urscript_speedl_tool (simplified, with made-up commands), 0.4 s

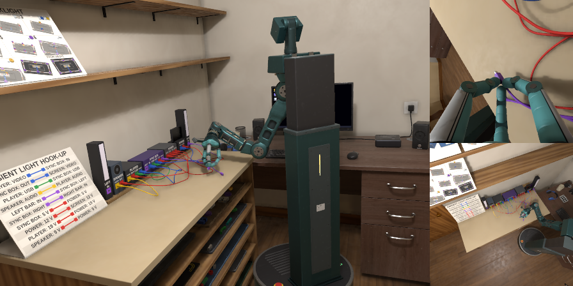R -74 548 1715, -12 80 -59, 17 60 78, 4, tips 0 -12 153, 10 6 150, -7 4 147. Base. Camera 1426, -2 25 97, 100 9 0

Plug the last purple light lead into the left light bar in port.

speedl(in_tool([0.000, 0.000, 0.000, 0.00, 0.00, 0.00]), a=5)
rq_move(253)
set_thumb([0.000, 0.000, 0.000])
set_index([-0.023, -0.013, -0.017])
set_middle([0.013, -0.008, -0.012])
set_base([0.000, 0.000, 0.000])
